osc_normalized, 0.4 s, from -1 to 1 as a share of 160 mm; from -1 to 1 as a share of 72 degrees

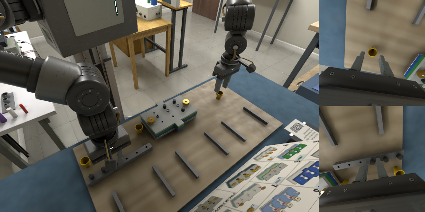R 515 -238 56, 0 0 -100, -15 -99 0, 25. L 549 291 72, 0 0 -100, -13 -99 0, 42. Camera 799 -312 554, -52 48 -71, 68 73 -1

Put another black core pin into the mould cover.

[0.001, 0.000, -0.004, 0.000, 0.000, 0.000, 1.00, 0.000, 0.000, 0.000, 0.000, 0.000, 0.000, 0.23]
